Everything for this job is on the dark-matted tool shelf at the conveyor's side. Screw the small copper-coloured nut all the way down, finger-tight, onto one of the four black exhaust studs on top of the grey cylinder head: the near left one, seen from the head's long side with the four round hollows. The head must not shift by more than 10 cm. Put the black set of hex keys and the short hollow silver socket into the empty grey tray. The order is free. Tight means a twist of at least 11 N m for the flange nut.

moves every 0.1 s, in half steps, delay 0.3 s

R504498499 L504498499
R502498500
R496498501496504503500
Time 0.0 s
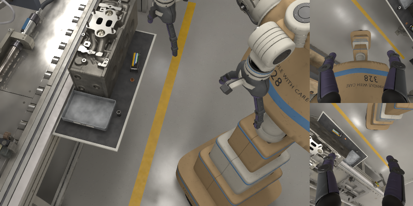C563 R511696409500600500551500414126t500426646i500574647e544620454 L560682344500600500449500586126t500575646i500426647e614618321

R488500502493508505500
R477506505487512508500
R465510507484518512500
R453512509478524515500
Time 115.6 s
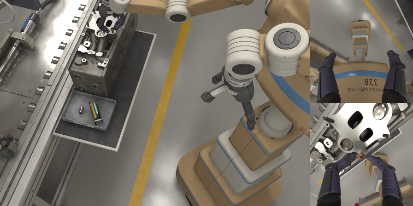C563 R463751463495600502572502569027t500478646i500521646e527704448 L553676340516598509449500586126t500575646i500426647e609604317

R504496499506382499500
R504496499506380499500
R504496499506380499500
R506496499506380499500
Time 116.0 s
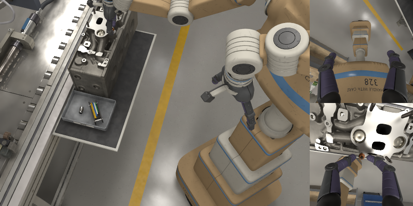C563 R462751463496600502490498600027t500478646i500521646e530707448 L553676340516598509449500586126t500575646i500426647e609604317

R504496499506380499500
R504496499506380499500
R504496497506382499500
R504496497506380499500
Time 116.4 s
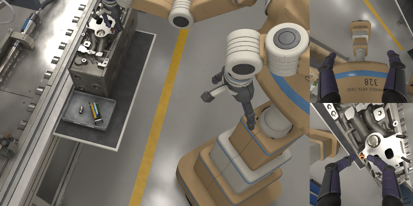C563 R462751463495600502416495554027t500478646i500521646e531709447 L553676340516598509449500586126t500575646i500426647e609604317

R504496499506380497500
R504496501506380497500
R504496501506380499500
R504494499506380499500
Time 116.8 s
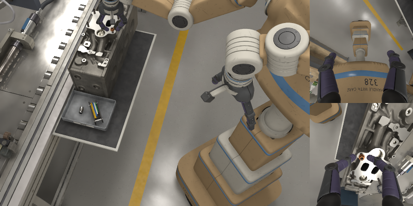C563 R463751462495600502405495468027t500478646i500521646e530709445 L553676340516598509449500586126t500575646i500426647e609604317

R506494497508380499500
R504494499508382499500
R504496499506382497500
R504496499506380497500e479464521
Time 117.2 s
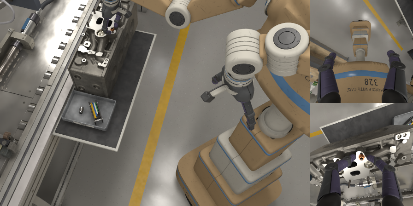C563 R463751462494600502467500406027t500478646i500521646e528706445 L553676340516598509449500586126t500575646i500426647e609604317

R506496499506382497500
R506496497506380499500
R506494497506380499500
R506494499506382499500e493478519
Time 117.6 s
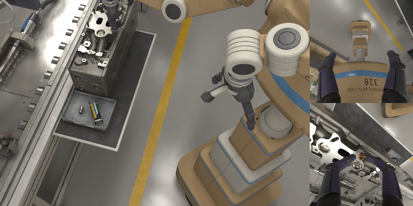C563 R463751463495600501553504415027t500478646i500521646e525701448 L553676340516598509449500586126t500575646i500426647e609604317

R508494499506380497500e498490512
R508496499504408497500e499492508
R506494499502456500500e499494508
hold
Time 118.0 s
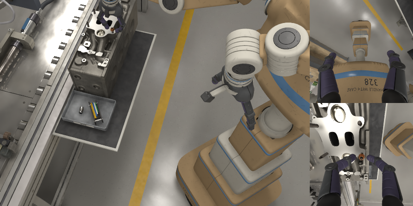C563 R463751463495600501599505489027t500478646i500521646e523696452 L553676340516598509449500586126t500575646i500426647e609604317

hold
hold
Rt500505500i500496500
hold
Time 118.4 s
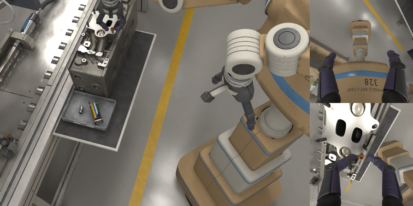C563 R463751464495600501600505508027t500478646i500521646e523696452 L553676340516598509449500586126t500575646i500426647e609604317

Ri500496500
Rt500505500i500496500
Ri500496500
Rt500504500i500496500
Rt500505500i500496500
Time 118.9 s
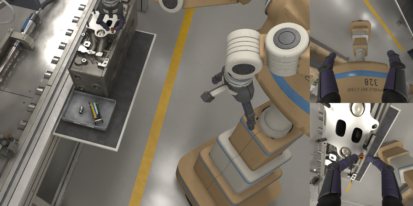C563 R463751464495600501600505508018t500483646i500518646e523696452 L553676340516598509449500586126t500575646i500426647e609604317

Rt500499500i500495500
R508496497500526500500t500503499i500496499
R506496497496574503500t500507497i500490496
R506496497494608503500t500512495i500485493
